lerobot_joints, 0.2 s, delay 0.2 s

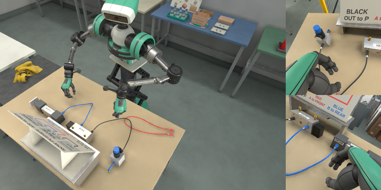R joints 39 50 -57 106 48 -42 36, 492 -102 84, -1 31 -95, 94 34 10, 25, tips 15 27 124, 24 67 125, 6 67 125, -10 40 66, -22 40 59. L joints 28 82 -27 121 67 -77 91, 430 329 206, -3 -43 -90, -63 -70 35, 25, tips 15 -27 125, 24 -67 126, 6 -67 126, -10 -40 66, -21 -40 59. Torso joints 323. Base. Camera 880 918 1184, -52 -42 -74, -66 75 4
{"right_j1.pos": 38.7, "right_j2.pos": 50.4, "right_j3.pos": -56.8, "right_j4.pos": 106.0, "right_j5.pos": 48.0, "right_j6.pos": -42.0, "right_j7.pos": 35.7, "right_grip.pos": 26, "right_thumb_x.pos": 14.8, "right_thumb_y.pos": 26.6, "right_thumb_z.pos": 124.2, "right_index_x.pos": 23.6, "right_index_y.pos": 67.0, "right_index_z.pos": 125.3, "right_middle_x.pos": 6.4, "right_middle_y.pos": 66.9, "right_middle_z.pos": 125.3, "right_ring_x.pos": -10.1, "right_ring_y.pos": 40.5, "right_ring_z.pos": 65.7, "right_little_x.pos": -21.6, "right_little_y.pos": 39.5, "right_little_z.pos": 59.4, "left_j1.pos": 27.9, "left_j2.pos": 82.5, "left_j3.pos": -27.3, "left_j4.pos": 121.1, "left_j5.pos": 67.2, "left_j6.pos": -77.2, "left_j7.pos": 91.4, "left_grip.pos": 26, "left_thumb_x.pos": 14.9, "left_thumb_y.pos": -27.2, "left_thumb_z.pos": 124.6, "left_index_x.pos": 23.9, "left_index_y.pos": -67.0, "left_index_z.pos": 125.7, "left_middle_x.pos": 6.1, "left_middle_y.pos": -67.2, "left_middle_z.pos": 125.6, "left_ring_x.pos": -9.7, "left_ring_y.pos": -40.1, "left_ring_z.pos": 66.2, "left_little_x.pos": -20.9, "left_little_y.pos": -39.6, "left_little_z.pos": 59.4, "t1.pos": 323.2, "forward.pos": 0.0, "left.pos": 0.0, "turn_left.pos": 0.0}

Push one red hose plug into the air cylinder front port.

{"right_j1.pos": 38.8, "right_j2.pos": 50.1, "right_j3.pos": -56.8, "right_j4.pos": 106.1, "right_j5.pos": 47.5, "right_j6.pos": -42.4, "right_j7.pos": 36.1, "right_grip.pos": 26, "right_thumb_x.pos": 14.9, "right_thumb_y.pos": 26.6, "right_thumb_z.pos": 124.2, "right_index_x.pos": 23.6, "right_index_y.pos": 67.3, "right_index_z.pos": 125.2, "right_middle_x.pos": 6.1, "right_middle_y.pos": 67.4, "right_middle_z.pos": 125.9, "right_ring_x.pos": -10.1, "right_ring_y.pos": 40.5, "right_ring_z.pos": 65.9, "right_little_x.pos": -21.1, "right_little_y.pos": 39.6, "right_little_z.pos": 58.8, "left_j1.pos": 27.7, "left_j2.pos": 82.8, "left_j3.pos": -27.3, "left_j4.pos": 121.0, "left_j5.pos": 67.5, "left_j6.pos": -76.7, "left_j7.pos": 91.2, "left_grip.pos": 26, "left_thumb_x.pos": 14.5, "left_thumb_y.pos": -28.0, "left_thumb_z.pos": 124.8, "left_index_x.pos": 23.9, "left_index_y.pos": -67.1, "left_index_z.pos": 125.7, "left_middle_x.pos": 6.1, "left_middle_y.pos": -67.2, "left_middle_z.pos": 125.6, "left_ring_x.pos": -9.7, "left_ring_y.pos": -40.2, "left_ring_z.pos": 66.3, "left_little_x.pos": -21.5, "left_little_y.pos": -39.6, "left_little_z.pos": 58.7, "t1.pos": 323.2, "forward.pos": -3.1, "left.pos": 11.6, "turn_left.pos": 0.3}
